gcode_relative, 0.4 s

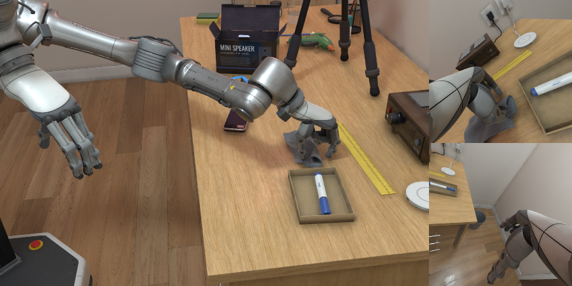R 595 53 247, 0 0 -100, 100 0 0, 104, tips 9 -10 133, 25 112 135, 7 113 135, -11 113 131. L 779 574 19, 0 0 -100, -68 -73 -1, 25, tips 14 -22 134, 16 -80 135, 7 -47 80, -11 -43 71. Camera 1196 -265 656, -56 63 -54, 77 63 -6

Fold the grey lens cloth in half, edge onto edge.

T2 G91 G1 X-1.0 Y0.8 Z0.0 A0.0 B0.0 C0.0 S17.2
T2 M100 (thumb) 0.5 -3.6 0.0
T2 M100 (index) 0.2 4.3 0.1
